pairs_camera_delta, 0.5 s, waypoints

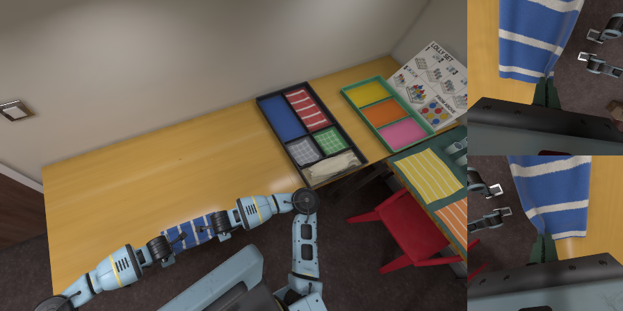R -59 326 1062, -7 40 91, -40 -85 34, 3. L -268 403 1009, -7 41 91, 40 85 -35, 3. Base. Camera 1943, 4 -46 -89

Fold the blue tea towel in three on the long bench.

R: position x=-3 y=-18 z=-16 rotation rx=-0.9 ry=-0.1 rz=+0.0 grip=-1 | L: position x=-3 y=-15 z=-17 rotation rx=-0.5 ry=+0.1 rz=-0.1 grip=-3
